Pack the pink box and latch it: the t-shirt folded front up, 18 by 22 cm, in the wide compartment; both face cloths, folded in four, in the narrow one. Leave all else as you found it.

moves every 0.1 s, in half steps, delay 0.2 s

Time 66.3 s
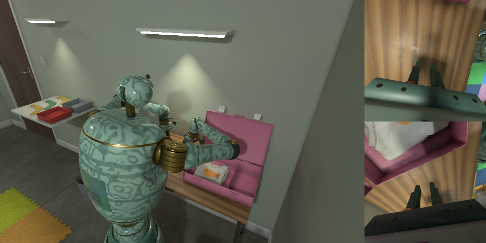C528 R509691507478597507438491422023e558639441 L475690539514597481436494423024e400623555

B496556509
B495558509
B495559510
B495560510
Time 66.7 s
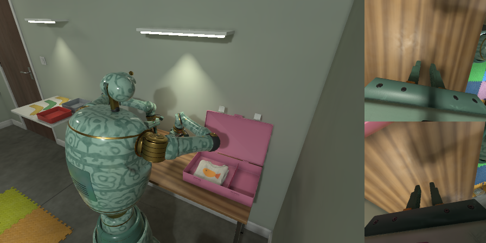C528 R486691522478597506440491420023e538639457 L451690553515597481438494422024e376623567

B495561510
B495561510
B495561510
B496560510
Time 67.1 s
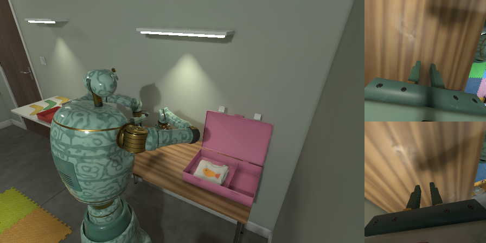C528 R460691538478597505443491418023e514639475 L424690568515597482441494420024e349623579

B496558510
B495557509
B495554509
B496551509
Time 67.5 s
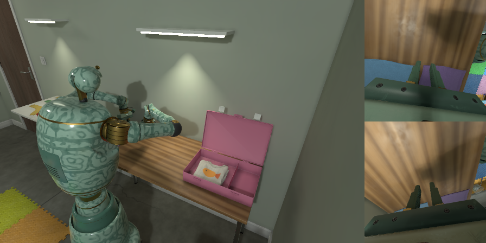C528 R434691554477597505446491417023e490639492 L398690583516597482443494418024e322623591

B497548508
B497545507
B497541506
B497537506
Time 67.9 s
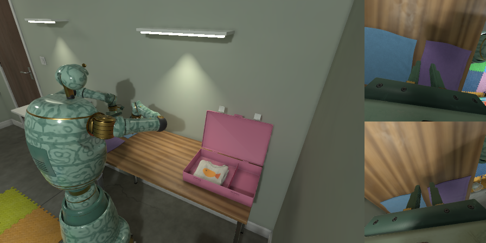C528 R412691566477597504448491415023e469639506 L375690594516597482445494416024e298623601

L501498497 B497533506
B498527505
B498522503
B499517503
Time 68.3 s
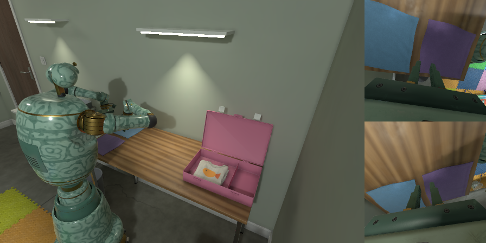C528 R396691574477597504449491414023e453639515 L358690601517597483447494416024e281623607

B499512502
B499507501
hold
hold
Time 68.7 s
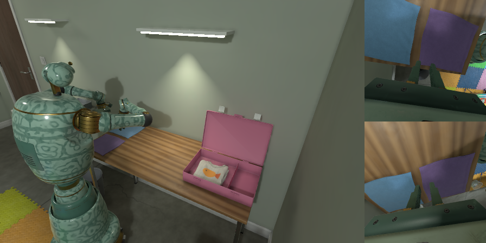C528 R389691577477597503450491414023e446639520 L351690604517597483447494415024e272623610

hold
hold
hold
hold
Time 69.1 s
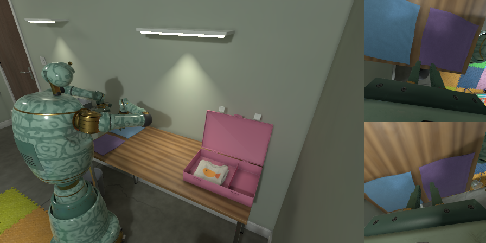C528 R389691577477597504450491414023e445639520 L351690604517597483447494415024e272623610

R497514499 L499514498
R496530500 L496530500
R496546500 L494546501
R496556500500502500500 L494556501500502500500
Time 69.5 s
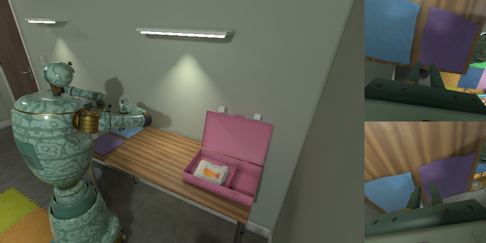C528 R389693577477597504450491414023e445640520 L351692604517597483447494415024e272623610

R494560501 L493560499
R494558501500502500500 L493560499
R495558498 L493558499502500499500
R495556498 L494556501
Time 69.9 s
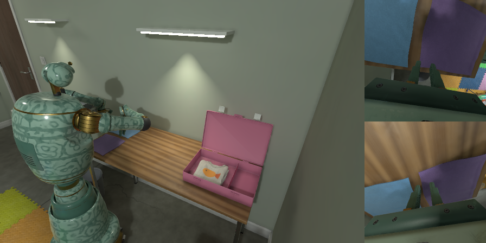C528 R388706578477597503449491414023e443646520 L350705604516597482447494416024e272630610

R496546500 L496546500
R498534501 L497534499502502499500
R500518500 L499518498
R499508498500500500490 L497506499500500500490
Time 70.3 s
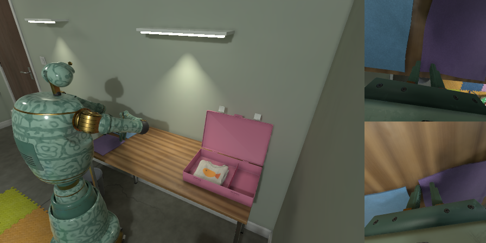C528 R387717578477597503449491415023e440652519 L349716605516597483446494416024e273637608

R497508495500500500490 L495508496
R495508491500500500493 L493508492498500501490
R493508488498500501493 L491508489
R493508488 L490508487
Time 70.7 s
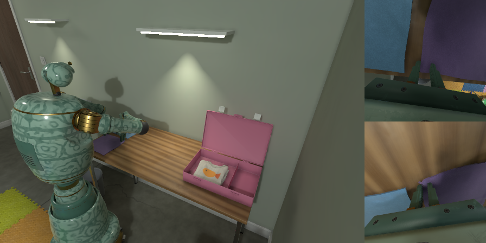C528 R387718578477597504449492415013e439653519 L349716604517597484446495416024e272638608

L494508490498500501492
R498508492 L497508495498500501493
L496508497498500501495
hold
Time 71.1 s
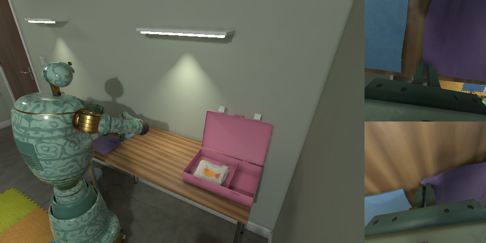C528 R386718577477597504449492414006e440654519 L348717603517597483446495416006e271639608

hold
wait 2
L496508497501500502490
hold
hold
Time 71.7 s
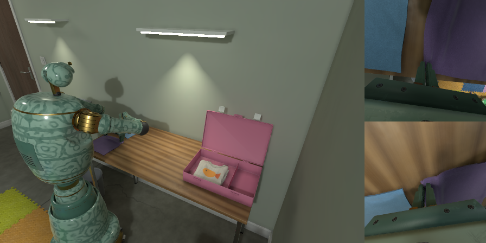C528 R386718576477597504449492414006e440654518 L348717603518597483446495416005e271639608

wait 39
R499506494 L495506496
R495494487 L491494489
R491478480 L488478482
R488466479500500500490 L488466482
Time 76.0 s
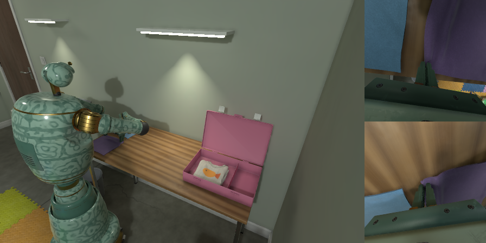C528 R385718576477597504449491414006e440654518 L347716602517597483446495416003e271639608

R488466479 L488466482
R493480488 L493480488498500501500
hold
hold
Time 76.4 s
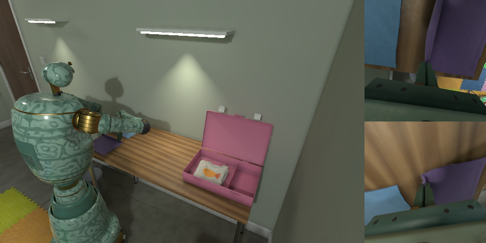C528 R383711572477597504449491415003e442651517 L345710598517597484446495416003e268635608

hold
hold
hold
hold
L498500501
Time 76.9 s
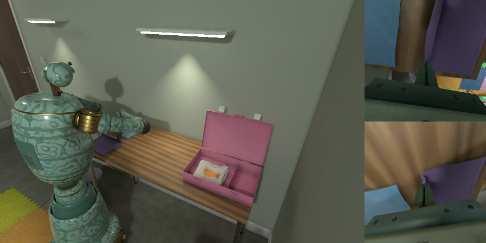C528 R383711572477597504449491415003e442651517 L345710598517597483446494416003e268635608

hold
L497500499
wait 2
R494482490497500499500 L493482492498500501500
R488464479496500500500 L488462482497500502500
R480448465493500504500 L481448467495500503500e486464503
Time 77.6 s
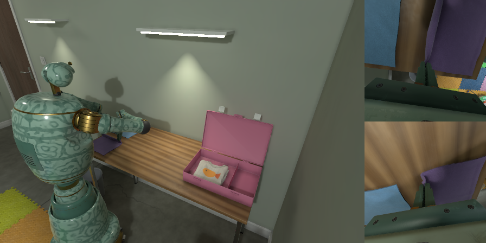C528 R383711572477597504449491415003e442651517 L345710598517597483446494416003e267635608

R472444449490500506500 L474444453491500505500
R463458438490500506500 L465456442490500506500
R456480430490500506500e501512490 L457476432490500506500
R455502427489500504500e495526487 L455498427491500508500
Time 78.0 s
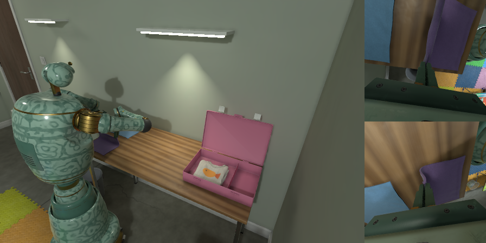C528 R379701564475597499449486415003e444647517 L341700592515597479446490416003e264628609

R455518429489500504500 L457514428492500507500
R459534436491500505500 L461530435491502505500
R467546445493500504500 L464544444493502504500
R478550460493500504500 L473550460495500503500
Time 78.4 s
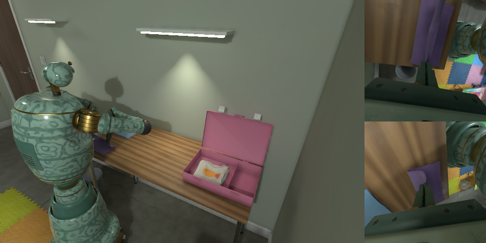C528 R369700549471595492449478417003e444651514 L332699577511596473447483417003e258628607

R484550472 L482550471
R490542483498500501500 L489542481498500501500
R493530488498500501515 L493530488498500501515
R497516490500500500508 L493516492498500501508
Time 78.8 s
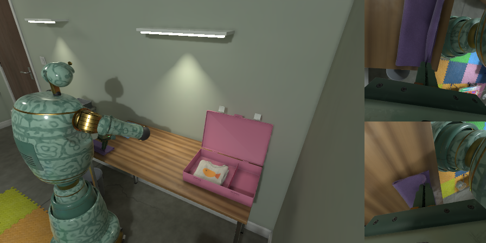C528 R363711540469594488450473418003e442659511 L326709567509595469447478418003e256635605

R498506492500500500511 L496504493500500500508
R496500493 L496498493
R494496494 L496496493
R495482496 L497482495
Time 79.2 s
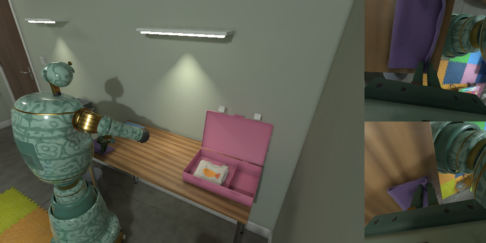C528 R362715538468594488450472418016e441662509 L324714565509594468447477418013e256638605

R501466502 L501466502
R512450516503500498500 L511452519503500498500
R522446536507500496500 L522448536505500497500
R534466561510500494500 L535470563509500495500
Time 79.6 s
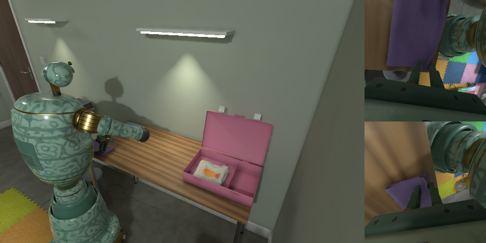C528 R362711537468594488450472418022e441660510 L324710565509595469447478418022e256635605

R547492584514498492500 L548494586514500492500
R554502596516498491500 L553502594516500491500
R554502596517500490500 L555502595517500490500
R553500594517500490500 L555504595517500490500
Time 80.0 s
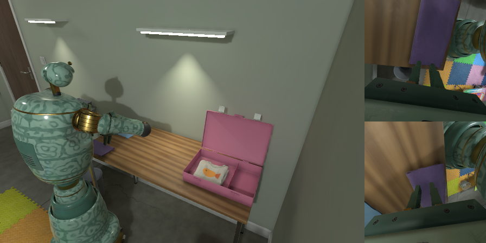C528 R369704550473596495449481416022e443652514 L331703578513596475447486417022e258630607

R554500596517500490505e494490517 L555504595517500490504
R555500598519500489500 L554504596517500490500
R553500594517500490500 L552504593517500490500e536500507
R545500576516502491497 L545502576514500492500e532500505
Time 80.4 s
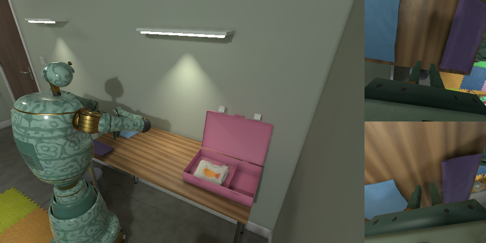C528 R381705571479598506449495414024e443648518 L343703599519597487446499416024e264631608

R533500555513502495500 L534500557510498494500
R517498530508500498500 L517500530507498496500
hold
R500500500 L500500500502500499503
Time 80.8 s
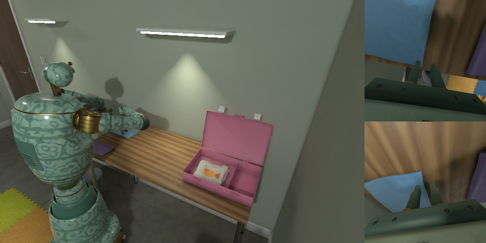C528 R391705588485597517448507415024e440646522 L353704616524597496446510416026e271631609

hold
L502500499500500500495
L499500498
hold
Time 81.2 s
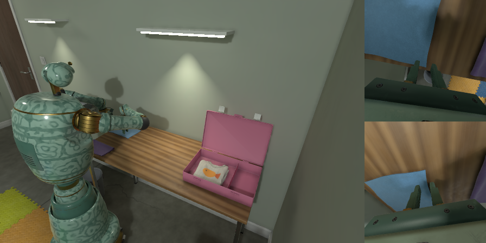C528 R392705590485597518449508415024e440646522 L354704617525597498447512416029e272632609

hold
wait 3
R497498499
hold
hold
